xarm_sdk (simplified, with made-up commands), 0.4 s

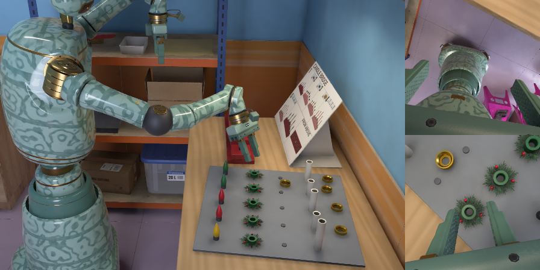R 680 -332 94, 27 -39 -88, -81 -59 1, 38. L 412 -3 353, 0 0 -100, 0 -100 0, 110. Base. Camera 248 -1561 849, 18 87 -47, 98 -20 1
right.set_servo_cartesian([679.6, -331.7, 93.7, 179.3, -28.3, -53.5])
right.set_gripper_position(295)
left.set_servo_cartesian([412.0, -3.3, 352.8, -180.0, 0.0, 0.0])
left.set_gripper_position(850)
base.move(0.0, 0.0, 0.0)

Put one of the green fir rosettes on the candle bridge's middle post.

right.set_servo_cartesian([689.2, -330.0, 71.8, 180.2, -30.2, -49.0])
left.set_servo_cartesian([411.9, -3.2, 352.8, -180.0, 0.0, 0.0])
